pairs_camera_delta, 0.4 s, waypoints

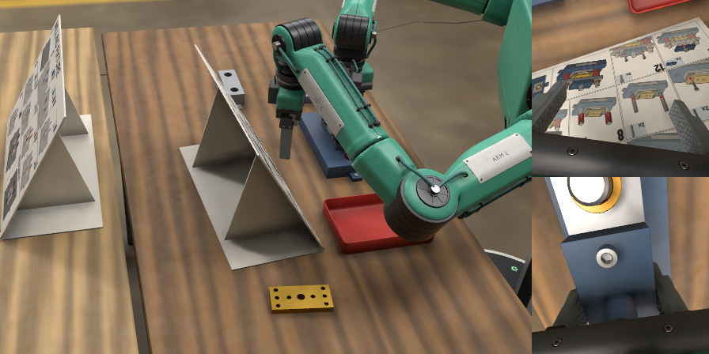R 177 -146 1633, -5 79 61, -97 12 -22, 56. L 46 -82 1394, -5 79 61, -16 59 -79, 110. Camera 958, 5 -79 -61

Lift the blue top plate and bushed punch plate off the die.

R: position x=+4 y=-51 z=-40 rotation rx=-0.2 ry=-0.3 rz=+0.3 grip=-10 | L: position x=+2 y=-1 z=-1 rotation rx=+0.0 ry=-0.1 rz=+0.2
